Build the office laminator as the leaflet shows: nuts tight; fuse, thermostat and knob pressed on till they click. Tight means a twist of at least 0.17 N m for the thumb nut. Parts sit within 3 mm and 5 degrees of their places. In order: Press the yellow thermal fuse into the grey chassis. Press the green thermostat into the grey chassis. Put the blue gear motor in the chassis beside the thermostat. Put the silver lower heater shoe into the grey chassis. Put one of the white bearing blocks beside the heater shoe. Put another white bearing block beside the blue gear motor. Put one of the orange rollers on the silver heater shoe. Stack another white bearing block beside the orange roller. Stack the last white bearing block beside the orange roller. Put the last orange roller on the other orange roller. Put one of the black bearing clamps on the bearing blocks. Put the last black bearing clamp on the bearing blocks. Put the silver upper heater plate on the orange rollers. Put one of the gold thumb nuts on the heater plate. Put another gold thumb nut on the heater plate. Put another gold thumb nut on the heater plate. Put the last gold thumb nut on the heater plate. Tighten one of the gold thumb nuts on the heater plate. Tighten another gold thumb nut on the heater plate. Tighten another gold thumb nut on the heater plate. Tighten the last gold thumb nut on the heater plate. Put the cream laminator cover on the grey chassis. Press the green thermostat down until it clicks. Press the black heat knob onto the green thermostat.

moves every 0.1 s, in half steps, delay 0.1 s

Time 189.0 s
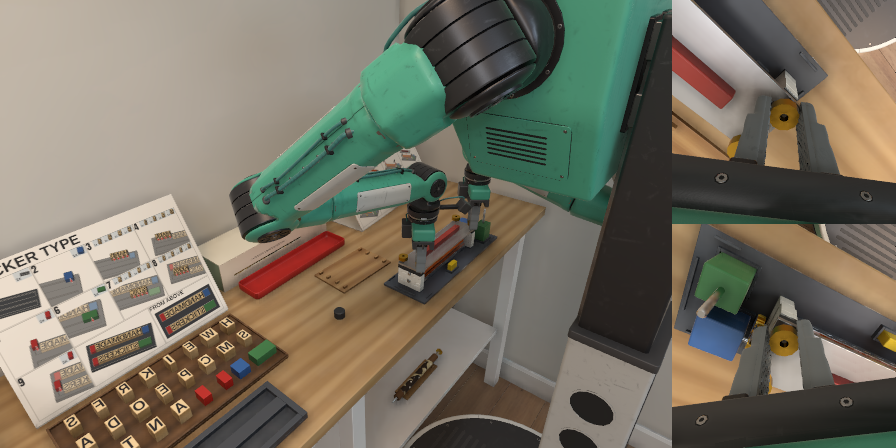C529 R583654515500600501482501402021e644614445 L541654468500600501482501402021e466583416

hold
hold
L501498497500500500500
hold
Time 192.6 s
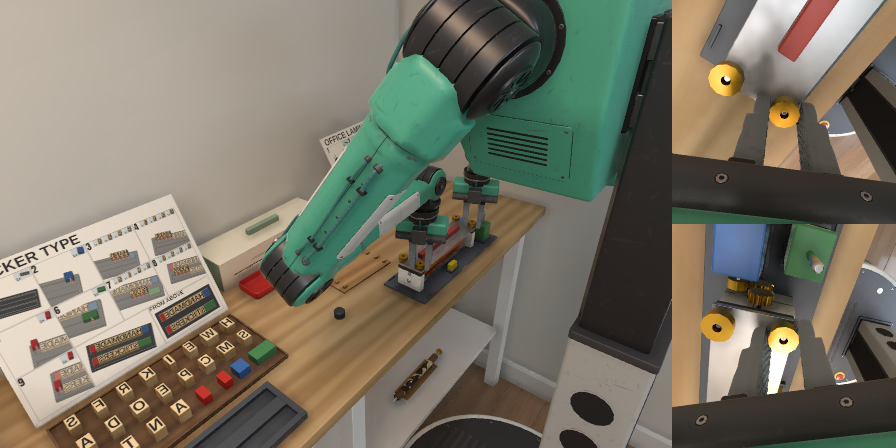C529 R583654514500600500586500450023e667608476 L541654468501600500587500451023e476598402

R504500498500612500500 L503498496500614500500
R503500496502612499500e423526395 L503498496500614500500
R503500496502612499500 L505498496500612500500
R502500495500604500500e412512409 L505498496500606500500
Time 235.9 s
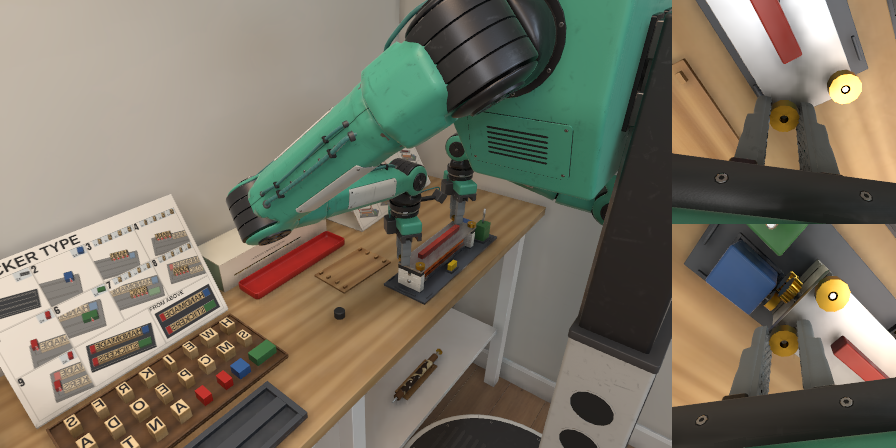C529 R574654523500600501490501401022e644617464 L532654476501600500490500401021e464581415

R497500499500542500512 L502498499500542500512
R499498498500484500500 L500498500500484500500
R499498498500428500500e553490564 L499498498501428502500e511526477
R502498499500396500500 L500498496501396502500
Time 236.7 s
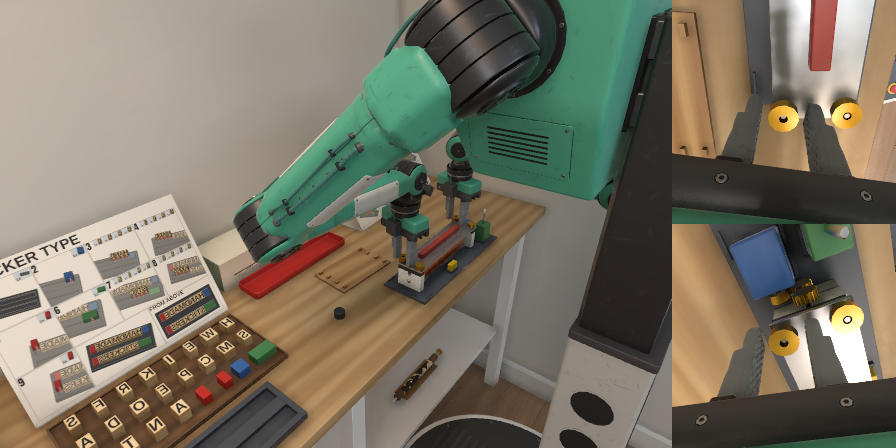C529 R574654523501600500576500435034e659611487 L532654476500600500576500435033e471592406

R498498496498386501500 L499500498500386500500
R500498496500386500500e531450603 L501500497500388500500
R501498497500386500500 L501498497500388500500
R501498497498386501500 L501498497498388501500e552542471
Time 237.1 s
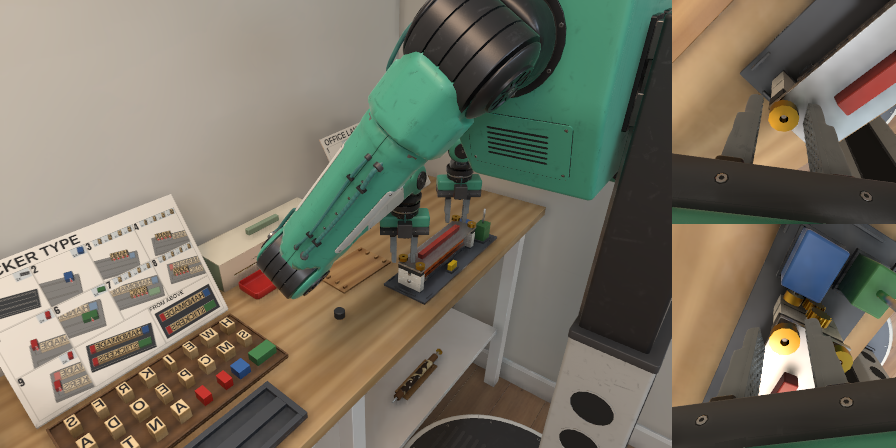C529 R574654522501600501599499513034e665601508 L532654476501600500599499513033e482603398

R499498498498388501500 L501500497500388500500
R499496498498388501500 L499500498501388502500
R501496497500388500500 L501500497501388502500
R501496497500416500500 L501498497500416500500e551524482
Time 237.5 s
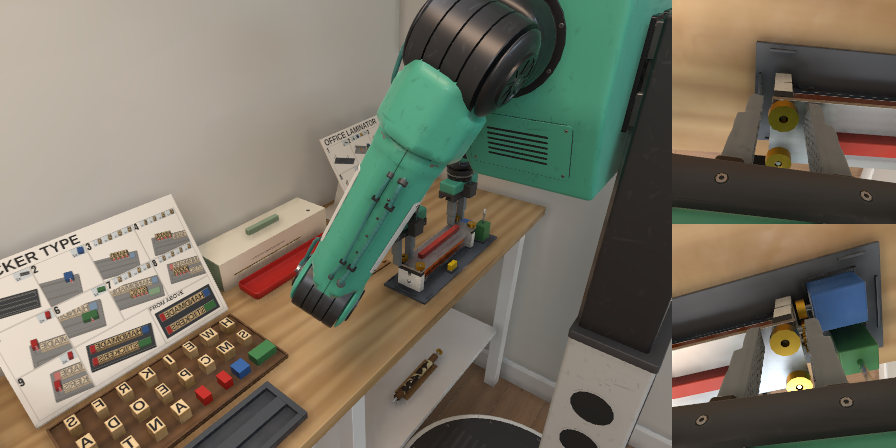C529 R574654522500600501550499587034e666591524 L532654476501600500550500587033e496612391

R499498498499458498500 L501498497500458500500
hold
R499498498500498500500
hold
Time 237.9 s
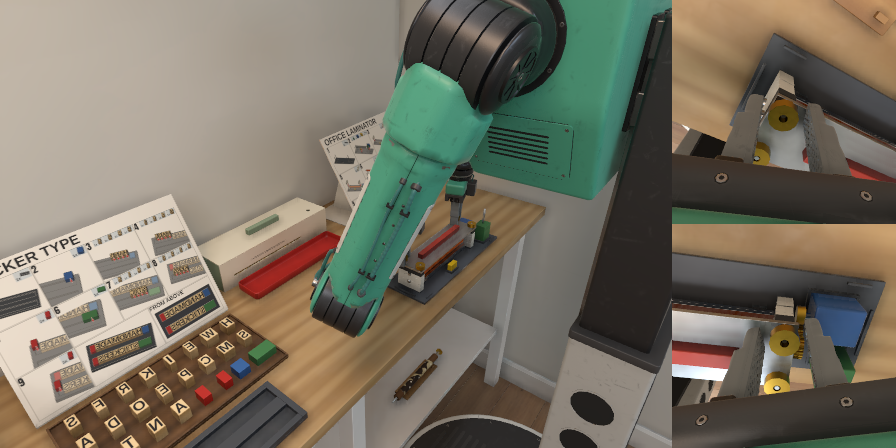C529 R574654523501600500540499592034e665589527 L532654476501600500541500591033e499613390

R501498497
R501498497500502500486 L502498499500500500486
R499498498500530500500 L501498497500528500500
R499498498500574500500 L499498498500574500500
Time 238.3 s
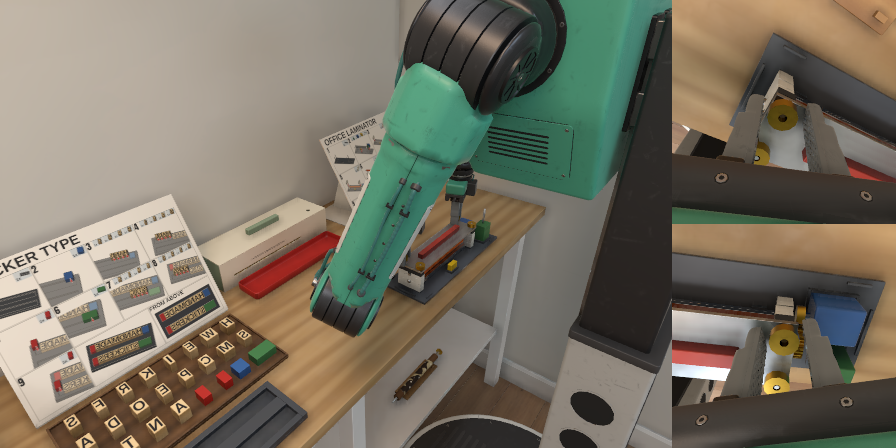C529 R574654523501600500548500588023e666589526 L532654476500600500547500588022e497612391

R499498498501604502500 L500498500502604499500
R499498498501612502500 L500498500502612499500e428458534
R499498498500614500500 L500498500503614501500
R498498496500614500500 L500498500501614502500
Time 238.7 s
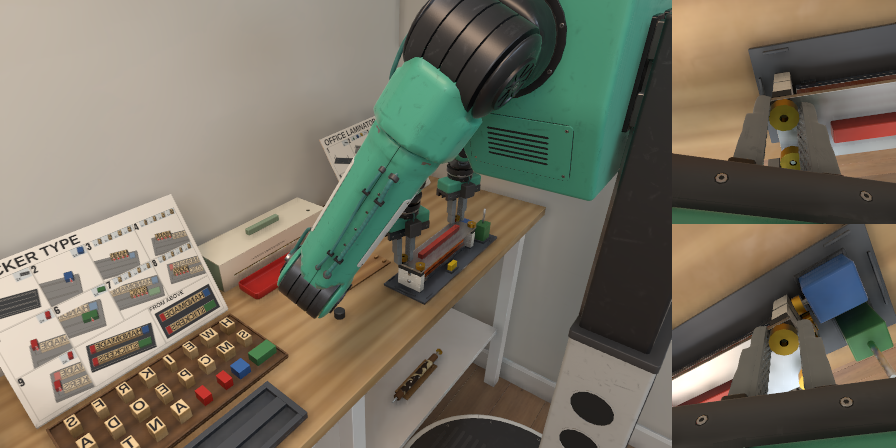C529 R574654523501600500596499529023e666599512 L532654476500600500596500528022e483604397

R498498496501614502500 L500498500500614500500
R498498496501614502500 L500498500500614500500
R498498496501614502500 L500498500502614499500e453446540
R498498496500614500500 L499498498502614499500
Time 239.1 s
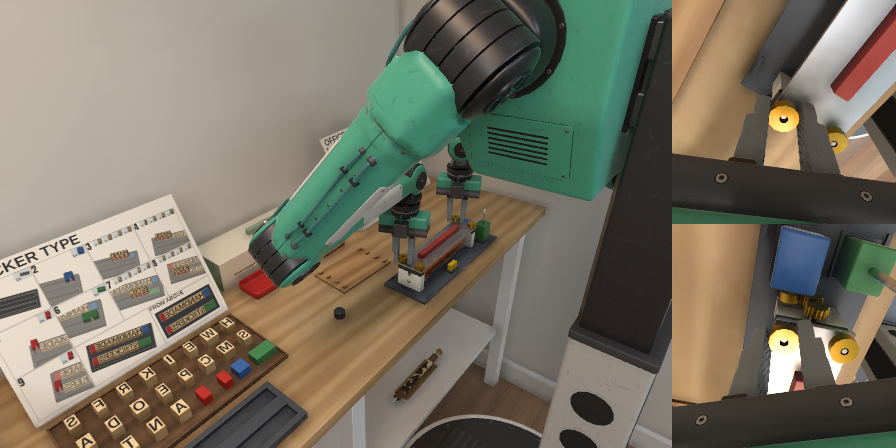C529 R574654523500600500586500448023e661609492 L532654476500600500585499448022e473594405

R498498496500614500500 L499498498502614499500
R499498498500614500500e438536399 L499498498501614502500
R501498497503614501500 L499498498501614502500
R501498497502614499500e425522403 L500498500500612500500
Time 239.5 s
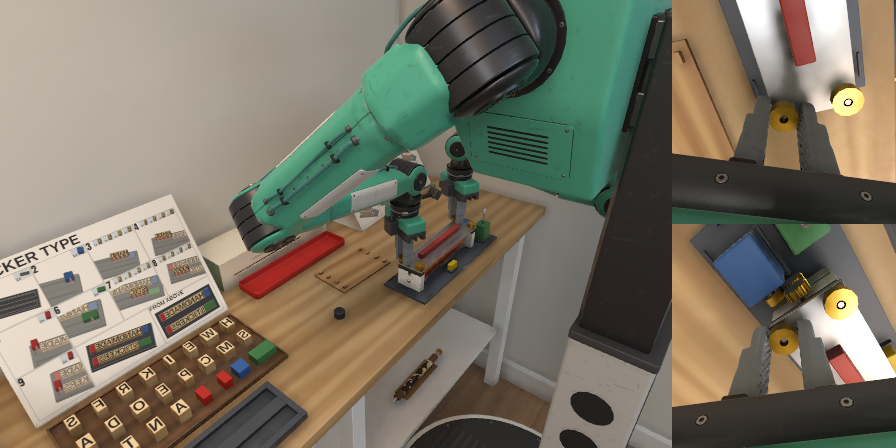C529 R574654523500600500519500402023e649616470 L532654476500600500519500402022e466583413

R501498497500586500500 L500498500500586500500
R501498497500542500511 L500496500503544501511
R500498500500484500500 L500496500503484501500
R500498500500430500500e553492564 L502498499500428500500
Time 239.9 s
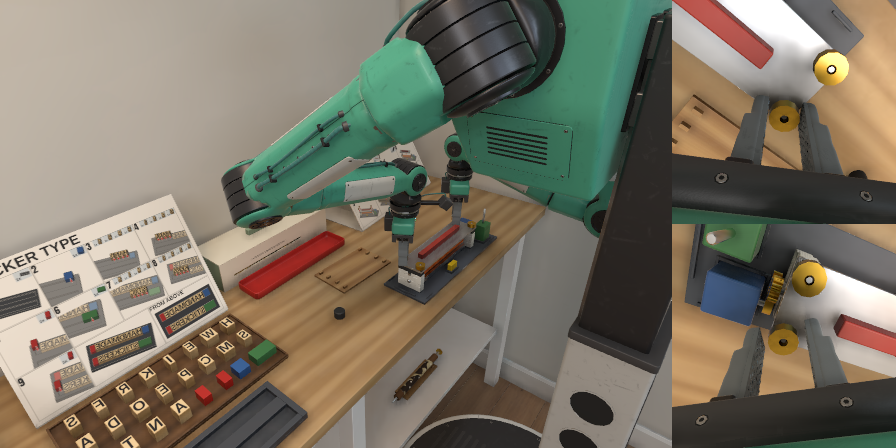C529 R574654523501600500487500401033e642617462 L532654476500600500487500401033e464579417

R502498499500398500500 L504500498500396500500
R501498497498388501500 L504500498500388500500e525548464
R501498497498386501500 L501500497500388500500
R501498497498386501500e558462608 L499500498500388500500
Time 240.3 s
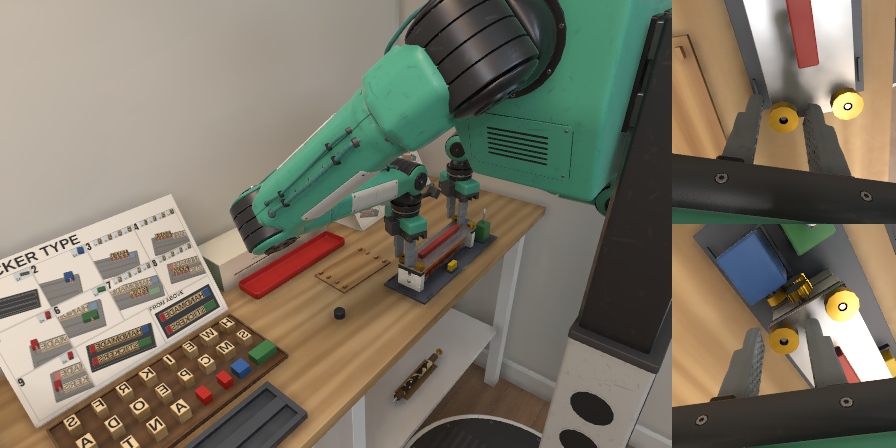C529 R574654523501600500569500427033e656613482 L532654476500600500569500428033e469589409

R501498497498386501500 L498498496500388500500
R502500499500386500500 L498498496500388500500
R501500497500388500500 L500498496500388500500
R499496498498388501500 L500498496500388500500
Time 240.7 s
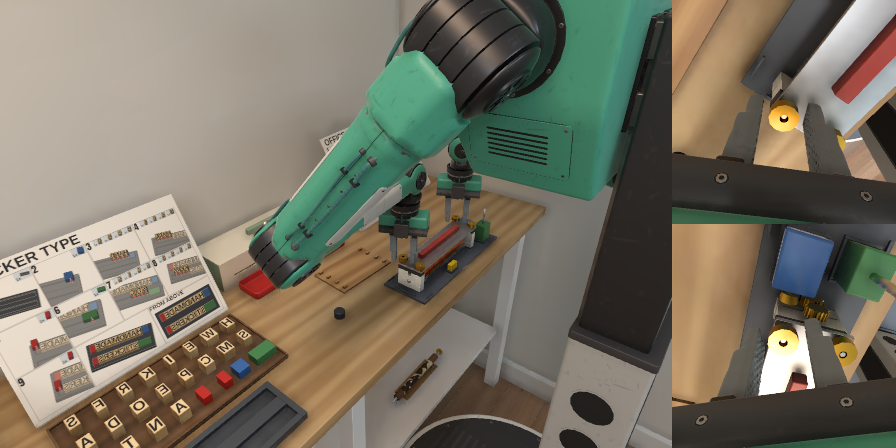C529 R574654523501600501600499492033e665603503 L532654476501600500600499492033e478600400

R499496498498388501500 L501498497500388500500e554542470
R499498498498388501500 L502498499498388501500
R499498498500388500500 L502500499498388501500
R501498497500388500500 L501500497501388502500
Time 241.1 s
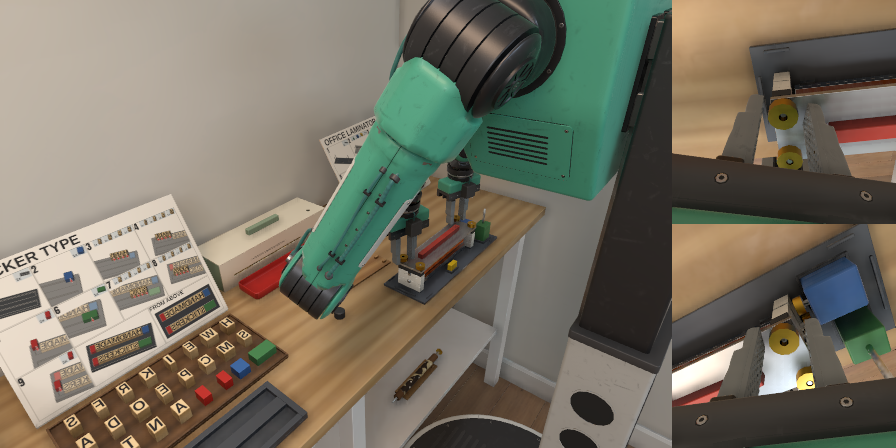C529 R574654523500600501565499576033e666593521 L532654476501600499566500576033e491609394

R501498497499416498500 L501500497501416502500e552526479
R501498497499458498486 L501498497501458502486
R499498498500516500500 L499498498501516502500
R497498499501572502500 L499498498502572499500
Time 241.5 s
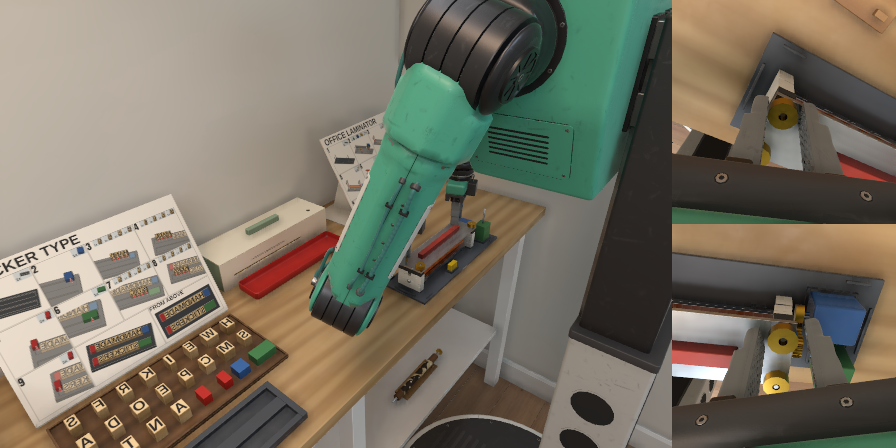C529 R574654522501600500547499588023e666589526 L532654476500600500547500588023e497612391

R498498501501604502500 L500498500502604499500
R500498500500614500500 L500498500502612499500e428456534
R501498497500614500500 L500498500500614500500
R501500497500614500500 L500498500500616500500
